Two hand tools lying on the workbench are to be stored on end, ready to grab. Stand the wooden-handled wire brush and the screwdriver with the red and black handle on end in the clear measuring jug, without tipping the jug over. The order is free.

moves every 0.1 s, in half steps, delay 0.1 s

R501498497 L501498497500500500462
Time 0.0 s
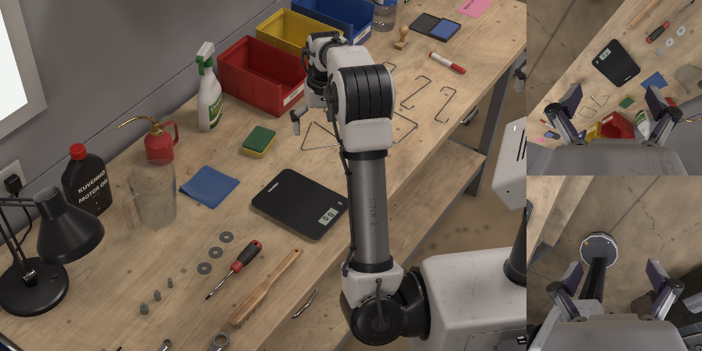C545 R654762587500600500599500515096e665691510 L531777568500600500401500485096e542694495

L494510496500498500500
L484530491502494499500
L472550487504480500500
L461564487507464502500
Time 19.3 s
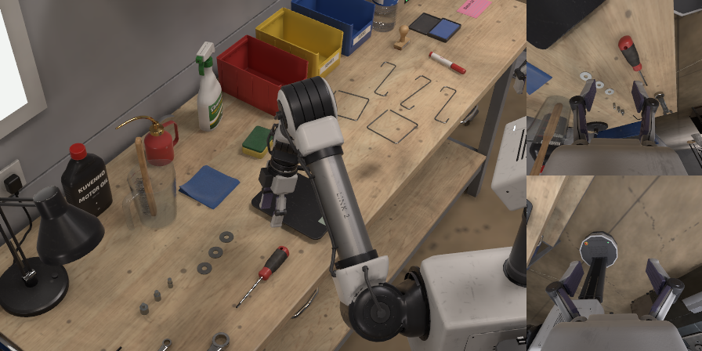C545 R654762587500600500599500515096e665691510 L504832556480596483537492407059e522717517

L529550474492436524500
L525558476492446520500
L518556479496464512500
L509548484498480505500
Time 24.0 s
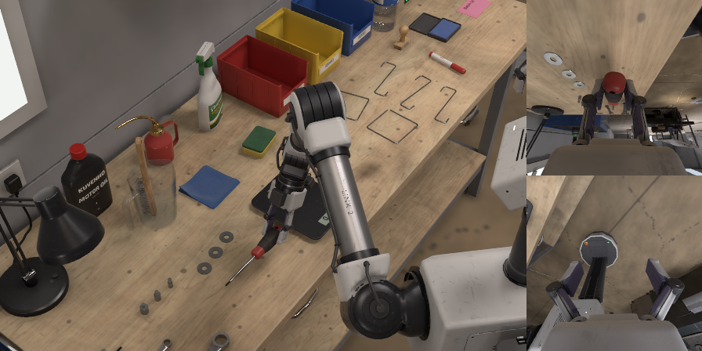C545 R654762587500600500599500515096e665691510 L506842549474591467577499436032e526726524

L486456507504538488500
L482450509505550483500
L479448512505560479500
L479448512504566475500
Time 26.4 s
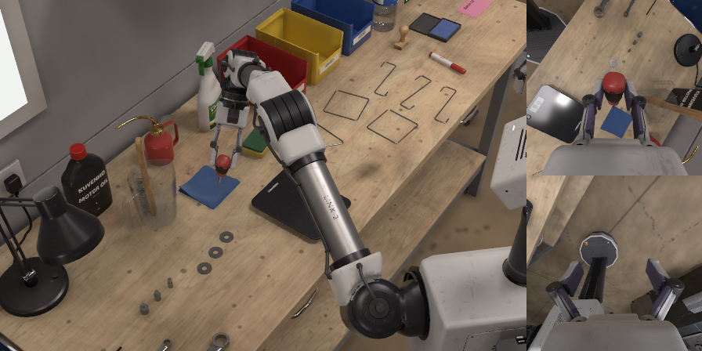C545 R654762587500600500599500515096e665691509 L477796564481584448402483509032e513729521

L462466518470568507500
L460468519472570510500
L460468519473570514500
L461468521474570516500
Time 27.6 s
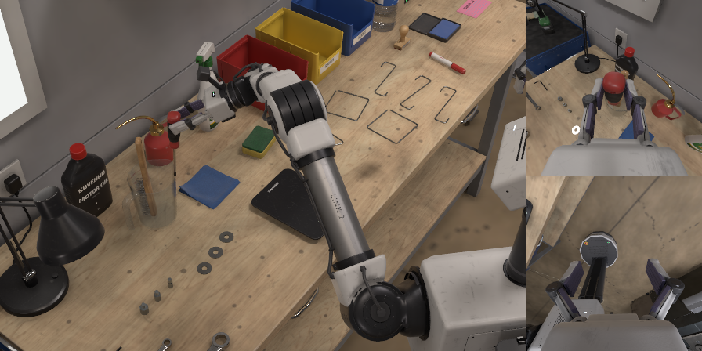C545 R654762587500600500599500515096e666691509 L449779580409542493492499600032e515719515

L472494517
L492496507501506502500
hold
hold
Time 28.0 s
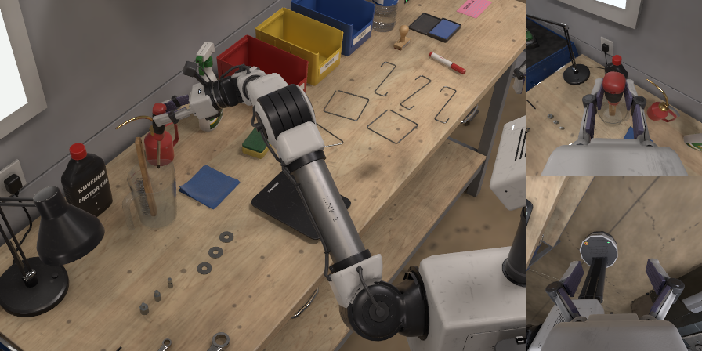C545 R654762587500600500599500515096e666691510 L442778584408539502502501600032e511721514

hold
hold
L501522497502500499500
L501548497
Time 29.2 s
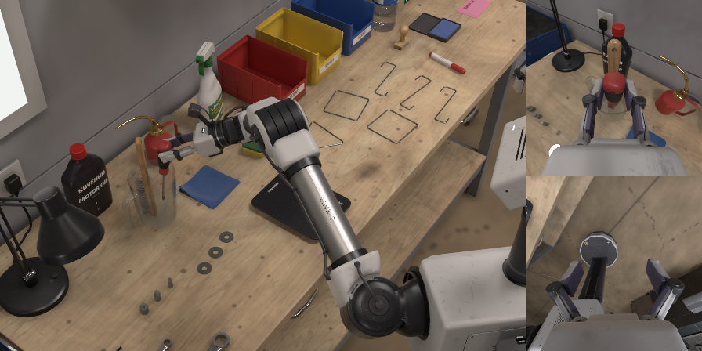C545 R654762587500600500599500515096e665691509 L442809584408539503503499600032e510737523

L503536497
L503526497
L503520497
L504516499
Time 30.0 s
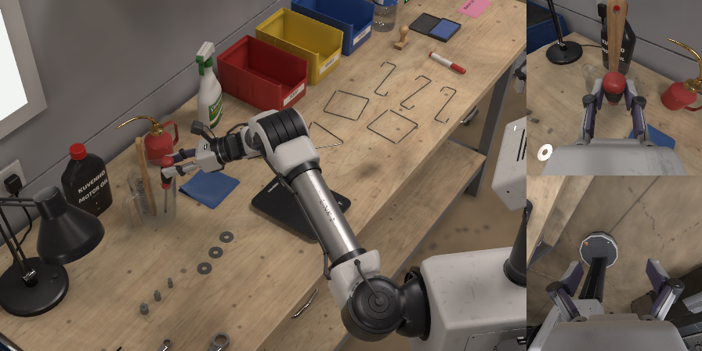C545 R654762586500600500599500515096e665691509 L442820584408538503503499600032e510745527

L501504497499500498505
hold
L503500497
L518488496
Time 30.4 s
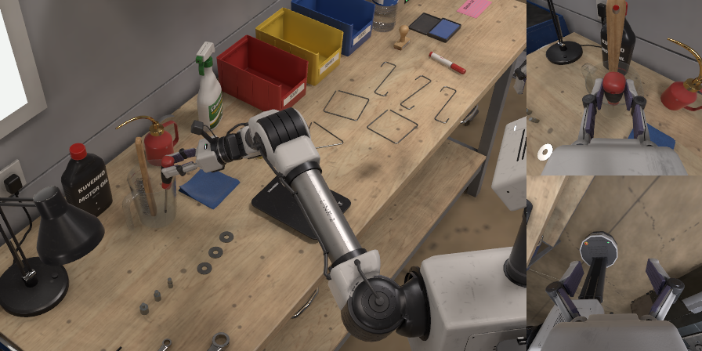C545 R654762587500600500599500515096e665691510 L442820584408538503503499600033e510745527

L537472495
L563446496
L579424494
L583410495
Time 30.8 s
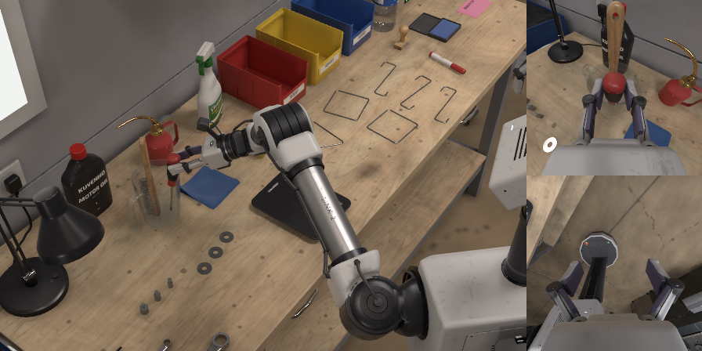C545 R653762587500600500599500515096e665691509 L448816584408539503503499600033e513739526

L577410495
L558426496
L540444498
L521468499
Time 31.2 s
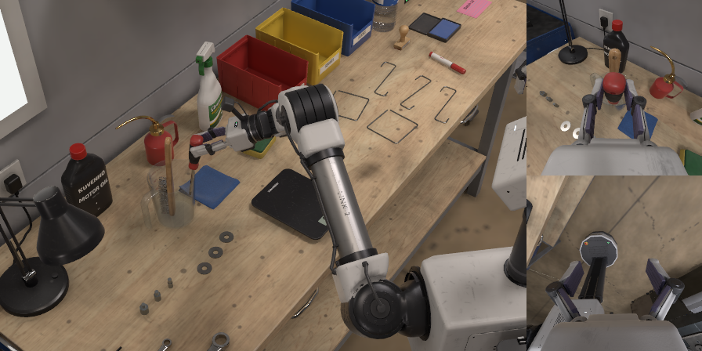C545 R654762586500600500599500515096e665691509 L462800583408539503503499600033e523726523

L508486497
hold
hold
hold
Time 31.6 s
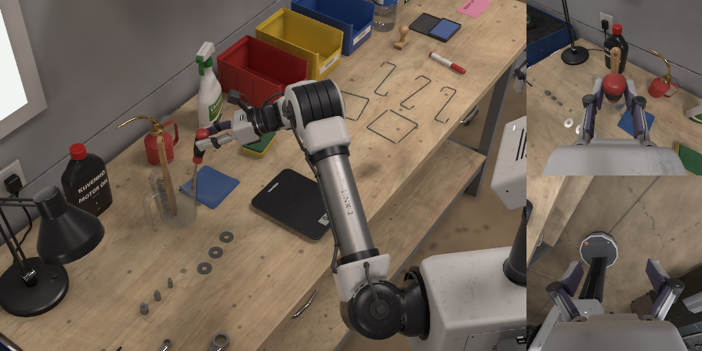C545 R654762587500600500599500515096e665691510 L465797583408539503503500600033e526723522

hold
L489510498501500497500
L474526499500500496500
L464542500500500494500
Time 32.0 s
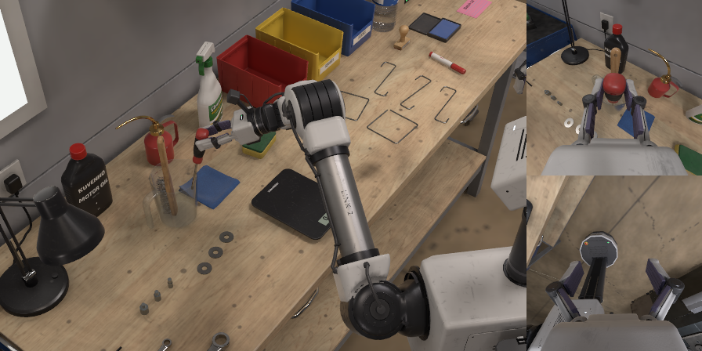C545 R654762587500600500599500515096e665691509 L464797583408539503503500600033e525724522

L462552501499500492500
L470556500
L480558497500500496500
L490554497
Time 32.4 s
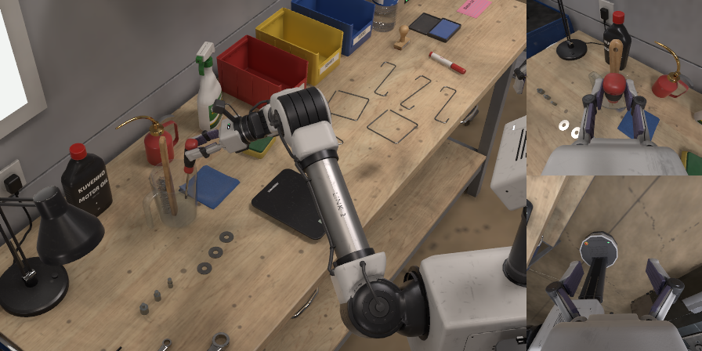C545 R654762587500600500599500515096e666691509 L458805584410544502502500600033e519730524

L497544497
L501534497
L503524497
L503520497
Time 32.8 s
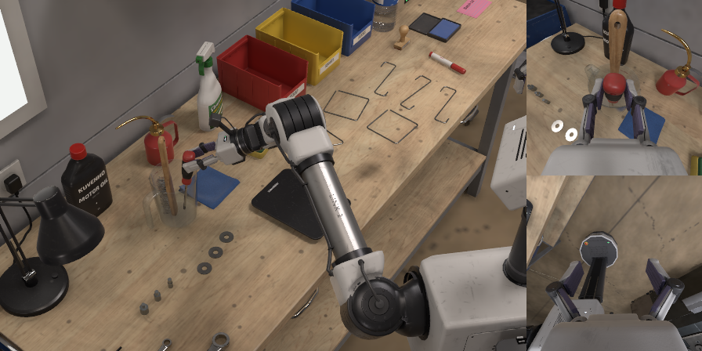C545 R654762587500600500599500515096e666691509 L455815584411545502502500600033e517737527

L501514497
L501508497
hold
hold
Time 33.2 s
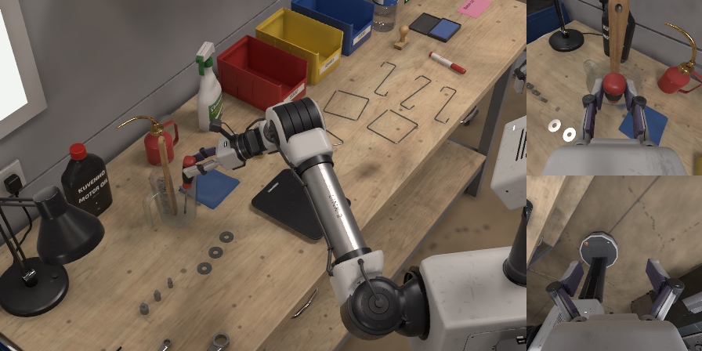C545 R654762587500600500599500515096e665691509 L455820584411545502502500600033e517739528

L501500497500500500528
hold
hold
hold
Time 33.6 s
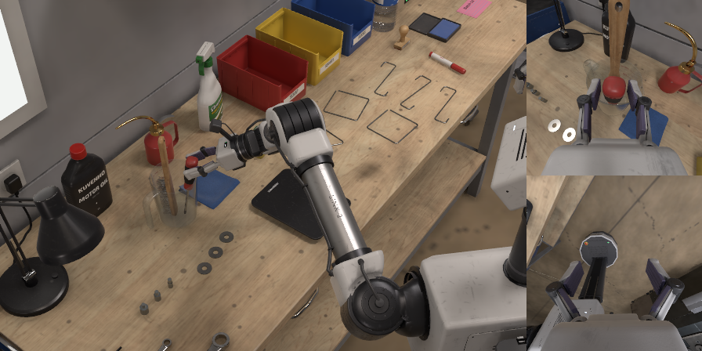C545 R654762587500600500599500515096e665691509 L455820584411545502502500600055e517739528

L503496497
hold
hold
hold
L525498499
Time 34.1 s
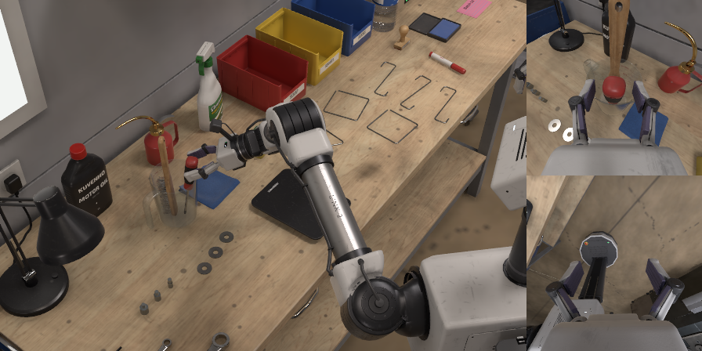C545 R654762587500600500599500515096e665691509 L455820584411545502502500600061e517739528

L549504501
L572526503
L576554504
L561582503500498500500
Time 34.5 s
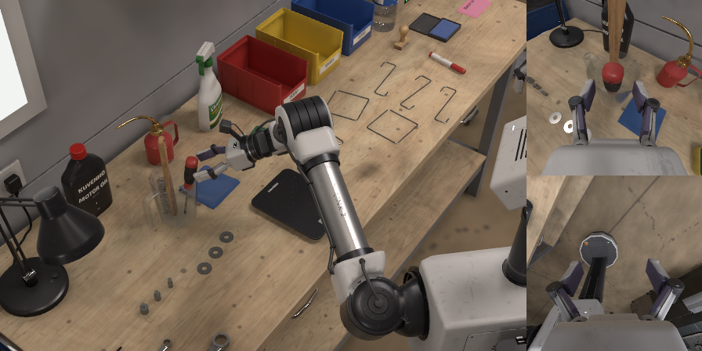C545 R654762587500600500599500515096e665691509 L463822584411545502502499600061e523739530

L537598501
L513608500499498498500
L495608498
L477596496501498497500
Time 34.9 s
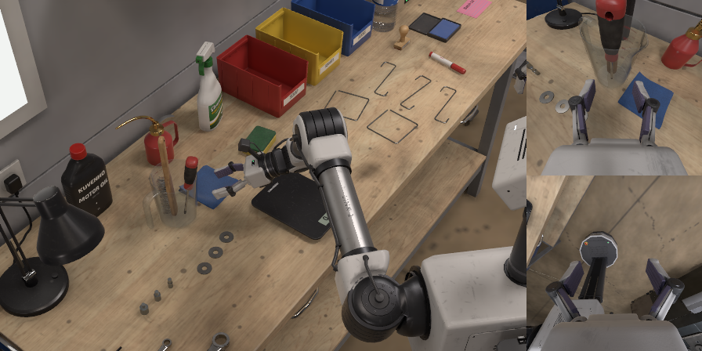C545 R654763587500600500599500515096e665691509 L471839585410545501501500600061e529753536

L466578495
L460550496
L460528496
L464508496
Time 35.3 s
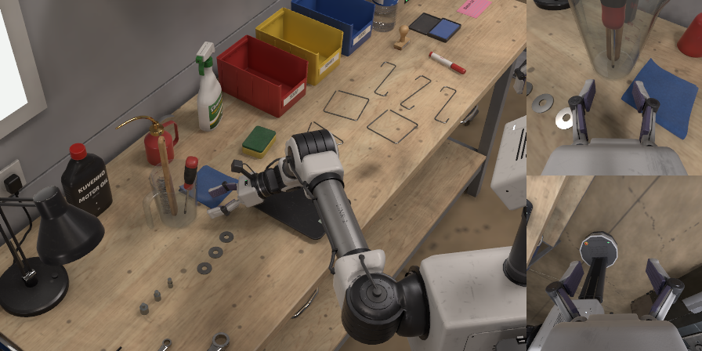C545 R654762587500600500599500515096e666691509 L466855585411546499499500600061e526768537

L471500496
L475496496
L477498496
L480498497
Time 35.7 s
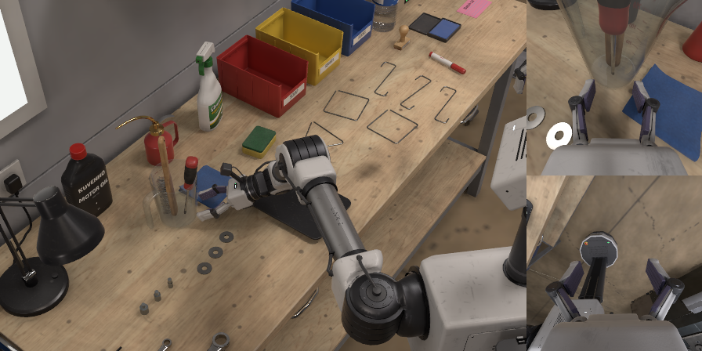C545 R654762587500600500599500515096e666691509 L459857585411546500500500600061e522771536

L480496499
L478496498
L475496496
L473498495
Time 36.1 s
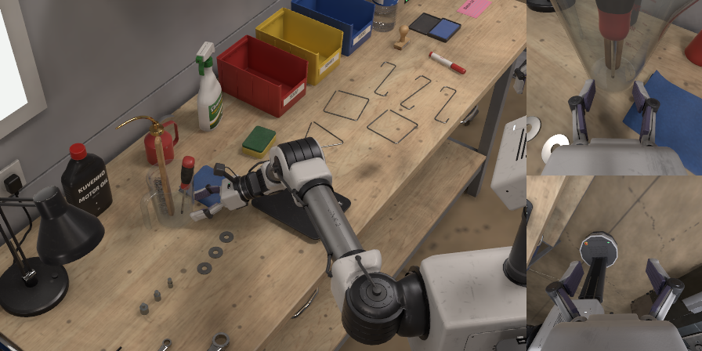C545 R654762587500600500599500515096e666691509 L456857585411546500500500600061e519772536

L469498497
L466498495
L464498496
L471496496
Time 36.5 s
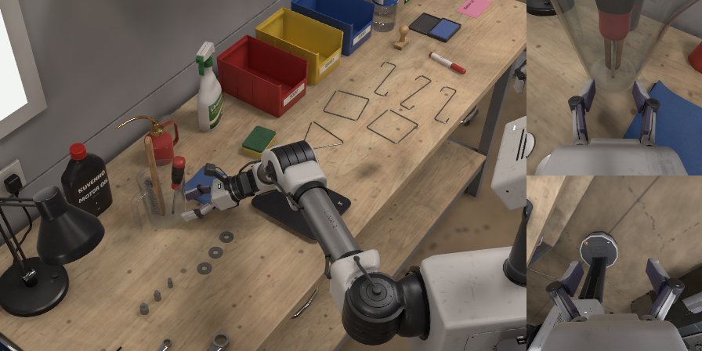C545 R654762587500600500599500515096e666691509 L449857585411546500500500600061e515773534

L477496496
L488496496
hold
hold
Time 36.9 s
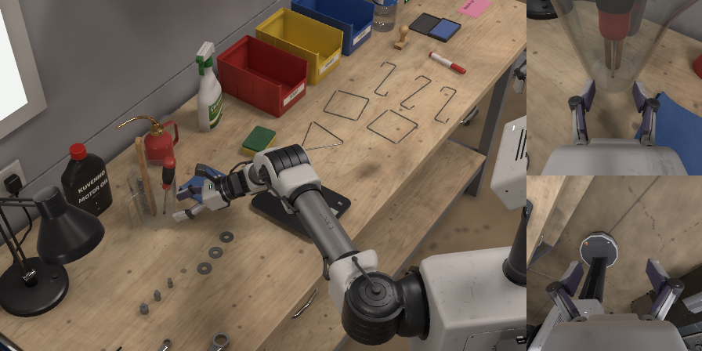C545 R654762587500600500599500515096e666691509 L444857585411546500500500600061e513775533

L501498497
L501498497
L512496498
L529490498
L553480500
L570464500
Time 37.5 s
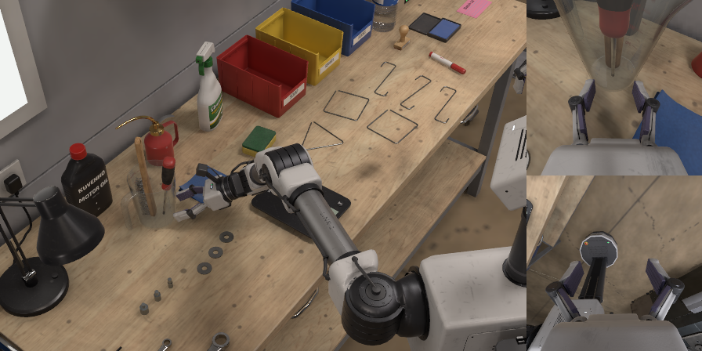C545 R654762587500600500599500515096e665691509 L446857585411546500500500600061e514774534

L581450500
L577434500
L568422500
L558414500
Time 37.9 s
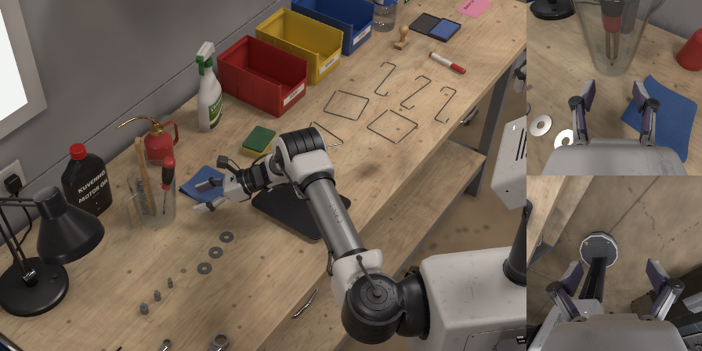C545 R654762587500600500599500515096e665691509 L460849585411545501501499600061e521763536

L546410498
L537408497
L527416499
L519434499
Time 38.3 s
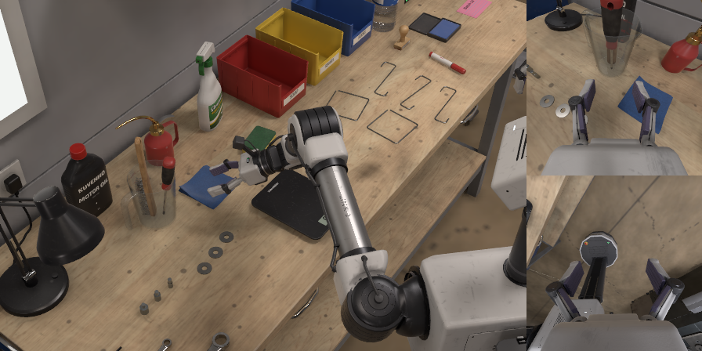C545 R654762587500600500599500515096e665691509 L469832585411546501501499600061e528747534

L510458498
hold
L501492497
hold
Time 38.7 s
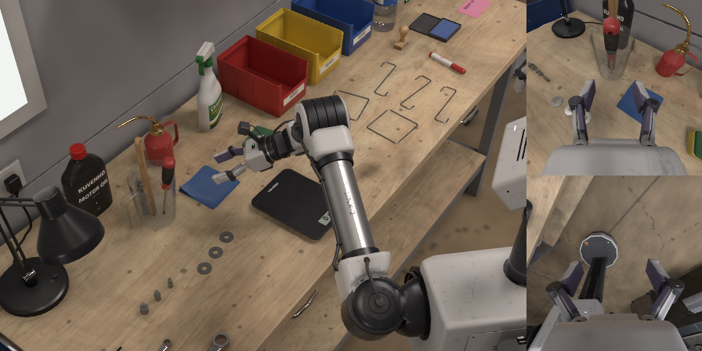C545 R654762587500600500599500515096e665691509 L472823585411546500500499600061e530740532

hold
hold
hold
hold
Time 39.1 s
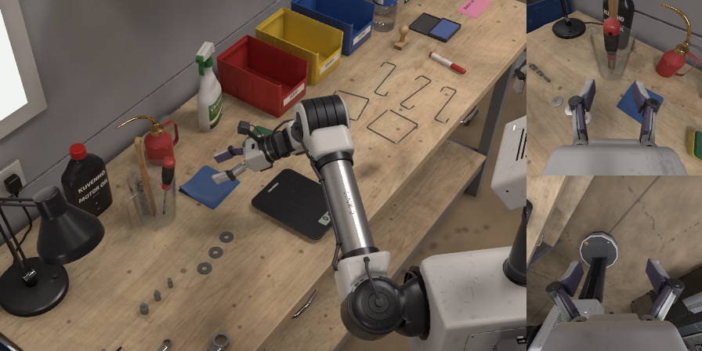C545 R654762587500600500599500515096e666691509 L472823585411546500500500600061e530740532

hold
hold
hold
hold
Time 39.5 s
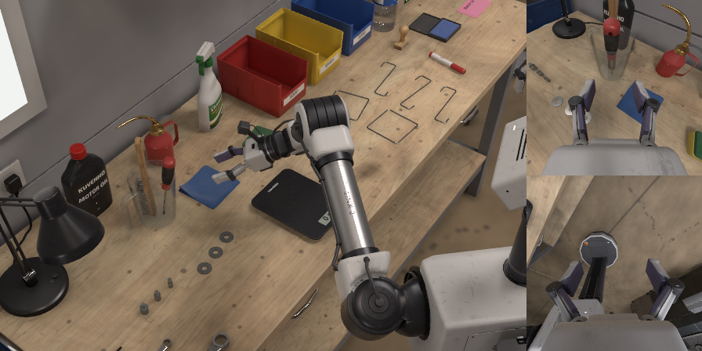C545 R654762587500600500599500515096e666691509 L472823585411546500500500600061e530740532

done
